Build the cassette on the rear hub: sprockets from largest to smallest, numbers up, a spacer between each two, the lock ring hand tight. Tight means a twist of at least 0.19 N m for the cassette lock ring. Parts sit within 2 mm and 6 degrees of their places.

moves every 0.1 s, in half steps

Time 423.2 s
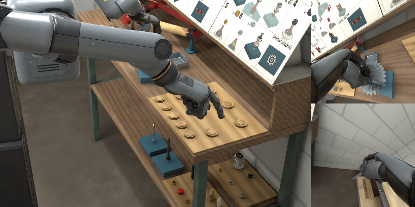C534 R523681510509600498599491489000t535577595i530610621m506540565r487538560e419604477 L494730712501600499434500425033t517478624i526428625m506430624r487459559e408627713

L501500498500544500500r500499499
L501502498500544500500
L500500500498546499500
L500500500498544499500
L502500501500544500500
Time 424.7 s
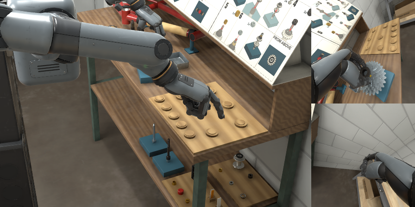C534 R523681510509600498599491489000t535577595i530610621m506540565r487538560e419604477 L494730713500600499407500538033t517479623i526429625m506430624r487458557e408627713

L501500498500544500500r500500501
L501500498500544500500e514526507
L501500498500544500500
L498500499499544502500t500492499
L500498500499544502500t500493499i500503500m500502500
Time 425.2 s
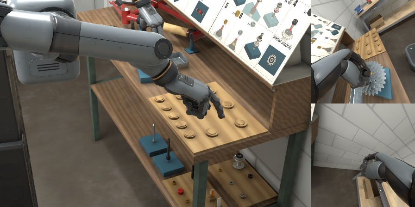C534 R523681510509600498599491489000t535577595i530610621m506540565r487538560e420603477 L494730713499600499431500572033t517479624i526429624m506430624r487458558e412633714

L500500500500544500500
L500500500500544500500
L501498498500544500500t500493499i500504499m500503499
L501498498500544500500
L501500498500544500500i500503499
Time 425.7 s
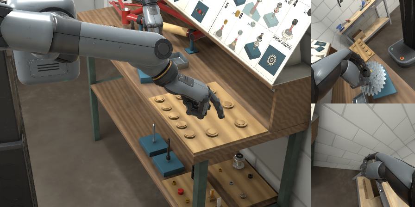C534 R523681510509600498599491489000t535577595i530610621m506540565r487538560e420603477 L494730713499600499471500596033t517479624i526429625m506430625r487458558e420639715

L499500497502544501500
L499498497502544501500r500500499
L501500498499544502500t501491498i500504499m500503499
L500500500499544502500t501492499i500503500
L498498499500544500500t501491498r500499499
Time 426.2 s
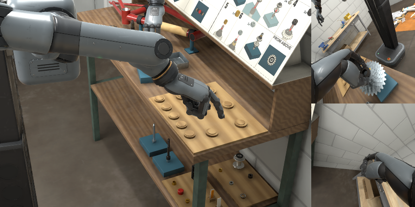C534 R523681510509600498599491489000t535577595i530610621m506540565r487538560e420603477 L494730713499600500513500599033t517479624i526429624m506430624r487458557e429644714

L499498497502542501500t500492499
L499500497502538501500t500493499
L498500499500534500500r500500501
L500500500500524500500t500491498
L500500500500516500500t500492499
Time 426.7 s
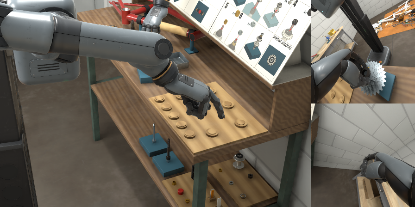C534 R523681510509600498599491489000t535577595i530610621m506540565r487538560e420603477 L494730713499600501543500590033t517479624i526429625m506430624r486457557e435646713

Lt500493499m500502500
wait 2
Lt500496500i500501500m500501500
Lt500499500i500501500m500500499
Lt500501500i500499500m500499500
Lt500502500i500498500m500498500
Lt500502500i500497500m500497500
Lt500503500i500497500m500497500
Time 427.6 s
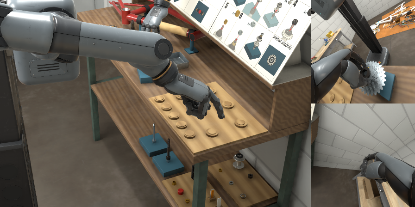C534 R523681510509600498599491489000t535577595i530610621m506540565r487538560e420603477 L494730713499600501547500588039t517482624i526426625m506427625r486457558e435646713

Lt500503500i500496500m500495500r500501503
Lt500502500r500501505
Lr500501505
Lr500501505
L500498500500498500500t500504500i500495500m500496500r500501504
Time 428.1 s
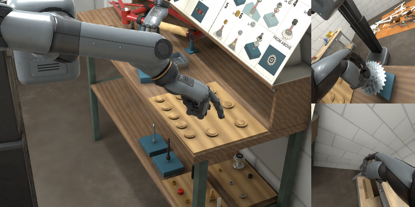C534 R523681510509600498599491489000t535577595i530610621m506540565r487538560e420603477 L494730713499600501547500588045t517484624i526423625m506423625r487459564e435646713

L498496499500492500500t500506500i501494500m500494500r500501503
L498496499500482500500
L500496500500470500500
L500496500500454500500
L500498500500436500500
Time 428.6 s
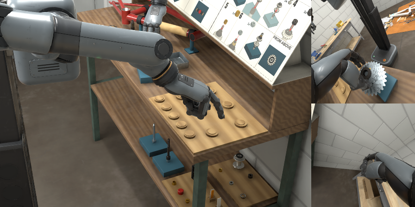C534 R523681510509600498599491489000t535577595i530610621m506540565r487538560e420603477 L494729713499600501519500598056t517490624i527417625m506417625r487460566e431645714

L500500500500426500500
L500500500500424500500
L498500499498424499500e448462502
L500500500499422497500
L499502502501422498500
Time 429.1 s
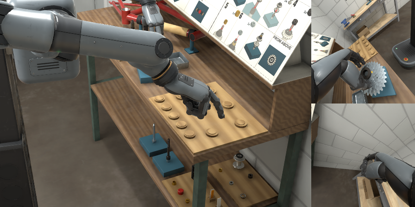C534 R523681510509600498599491489000t535577595i530610621m506540565r487538560e420602476 L494729713498600500449500586056t517490624i527417625m506417625r487460566e417637715

L500502500501424498500
L500500500501424498500
L499500502500424500500
L499500502500424500500
L500500500501424498500
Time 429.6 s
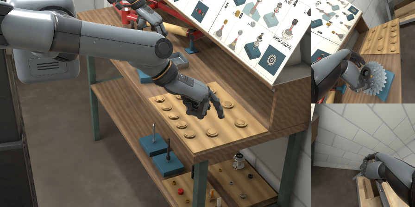C534 R523681510509600498599491489000t535577595i530610621m506540565r487538560e420602476 L494729713499600499408499538056t517490624i527417625m506417625r487460566e407627713

L498500499501436498500
L498500499501458498500
L501500498500476500500
L503500499500482500500
L504498502500482500500
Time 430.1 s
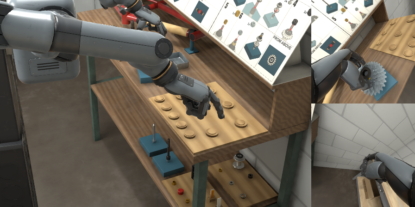C534 R523681510509600498599491489000t535577595i530610621m506540565r487538560e420602476 L494729712500600498400500498056t517490624i527417625m506417625r487460566e404623712

L500500500500482500500
L498500499502480501500
L500500500502480501500
L501500498500468500500
L501500498500446500500
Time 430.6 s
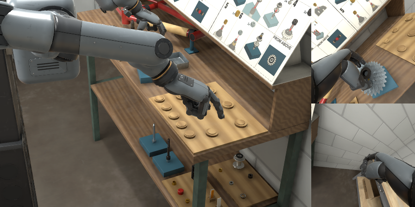C534 R523681510509600498599491489000t535577595i530610621m506540565r487538560e420602476 L494729712500600498404500472056t517490624i527417625m506417625r487460566e404623712

L500498500500430500500
L500498500500424500500e518510504
L500500500502424501500
L501498498502418501500
L499502497502422501500
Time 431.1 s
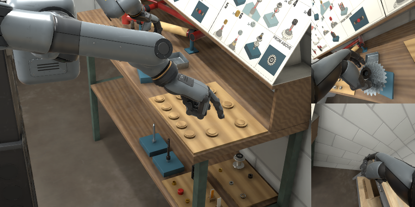C534 R523681510509600498599491489000t535577595i530610621m506540565r487538560e420603477 L494729712501600499440500420056t517490624i527417625m506417625r487460566e409626713

L501502498500424500500e551524509
L500500500500432500500t500498500m500501500
L502500501502446501500t500493500i500502500m500503500r500500499
L500502500501460503500t500497500m500502500r500500501
L501502498499474502500t500496500i500505500m500505500
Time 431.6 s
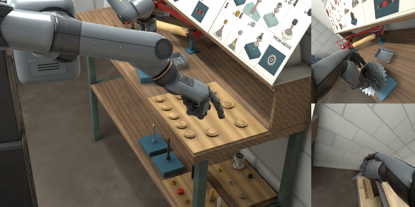C534 R523681510509600498599491489000t535577595i530610621m506540565r487538560e420603477 L494729712501600500495500400050t517485624i527419625m506419625r487460567e420632714

L501504498500484500500t500499500i500501500m500501500r500500501
Lt500495499i500502499m500503499r500500499
Lt500500499i500501500m500501500r500500499
Lt500497500i500504500m500503500r500500499
Lt500499500i500502500m500501500r500500501
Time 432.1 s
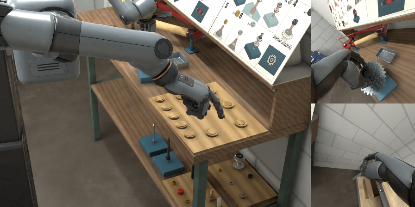C534 R523681510509600498599491489000t535577595i530610621m506540565r487538560e420603477 L494730712502600500499500400044t517483623i526422625m506423624r487460566e422633714

Lt500496500i500505500m500505500
Lt500496500i500505500m500505500
hold
Lt500502500i500505500m500505500
Lt500502500i500501500m500505500
L500500500500502500500t500498500m500500499
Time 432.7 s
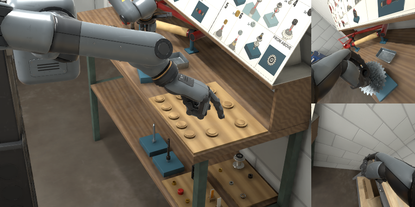C534 R523681510509600498599491489000t535577595i530610621m506540565r487538560e420603477 L495730712502600500499500400036t517481623i526429625m506430625r487460567e422633714

L500500500500508500500t500493499i500502499m500501499r500500498
L498500499500518500500t500492499i500503499r500500497
L500498500500526500500t500494499m500503499r500500497
L500498500500536500500r500500497
L500500500500546500500i500504499r500500497
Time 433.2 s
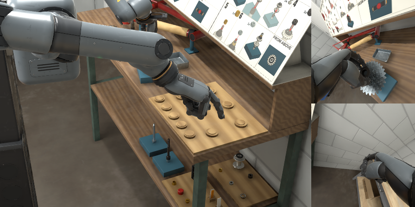C534 R523681510509600498599491489000t535577595i530610621m506540565r487538560e420603477 L495730712501600500479500402034t517479623i526429624m506429624r487460564e418631714

L500500500500552500500r500500497
L498498499500554500500t500493499i500504500m500504499r500500497
L498498499500556500500t500492499r500500497
L498498499498556499500
L500498500499556497500i500505499r500499498
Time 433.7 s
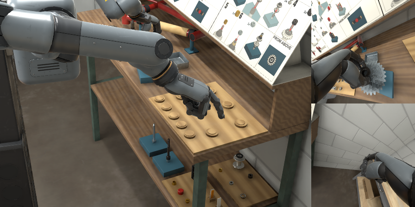C534 R523681510509600498599491489000t535577595i530610621m506540565r487538560e420603477 L494730712500600499434500425033t517479623i526429625m506429624r487460559e409626713

L500500500501554498500r500499498
L500500500500554500500
L500500500498554499500
L500500500498554499500r500499499
L500500500500556500500
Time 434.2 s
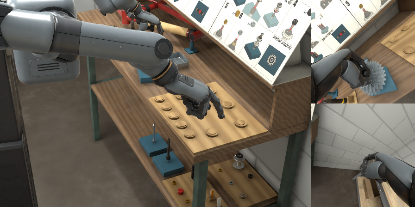C534 R523681510509600498599491489000t535577595i530610621m506540565r487538560e420603477 L494730712500600499405500468033t517479623i526429625m506429624r487458557e405623712

L503500499500556500500
L501500498497554501500
L500500500497554501500
L501500498498554499500
L501500498500554500500
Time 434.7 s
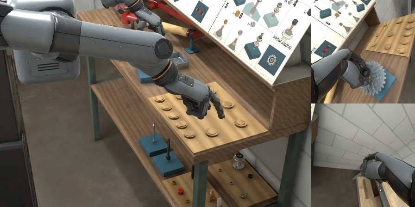C534 R523681510509600498599491489000t535577595i530610621m506540565r487538560e420603477 L494730712500600499402500519033t517479624i526429624m506429624r486458556e406624712

L500500500500556500500
L500500500500556500500
L501500498500554500500
L501498498499554502500
L500498500499554502500
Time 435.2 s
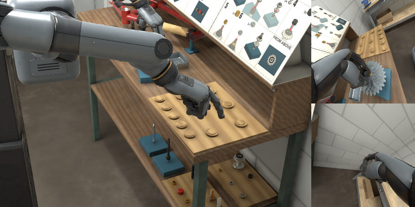C534 R523681510509600498599491489000t535577595i530610621m506540565r487538560e420603477 L494730713499600500422500562033t517479624i526429624m506429624r486458556e412630714

L500498500498554499500
L500498500500554500500
L501498498500554500500
L501500498499554502500
L501500498499556502500
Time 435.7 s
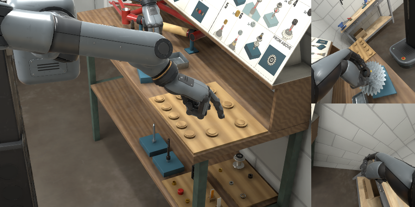C534 R523681510509600498599491489000t535577595i530610621m506540565r487538560e420603477 L494730713499600500468500595033t517479624i526429624m506429624r486458556e421636715

L501498498500556500500
L501498498500554500500
L499500497502554501500
L499498497502554501500
L498498499500554500500
